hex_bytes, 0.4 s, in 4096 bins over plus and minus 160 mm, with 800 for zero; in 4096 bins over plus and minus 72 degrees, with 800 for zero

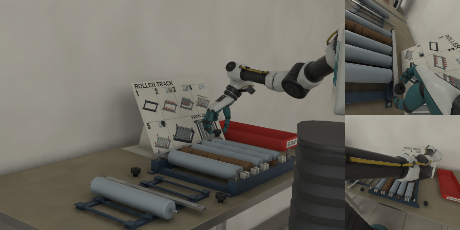R 197 441 1982, 1 100 0, -92 1 -38, 48, tips 15 16 124, 24 78 125, 6 78 125, -10 41 64, -21 40 59. Base. Camera 532, 1 19 98, 100 -5 0

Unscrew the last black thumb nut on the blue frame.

8077FB7FB7F97FEAC681A8008008008017F47FF8008008008007F08187FC7F2809800800800
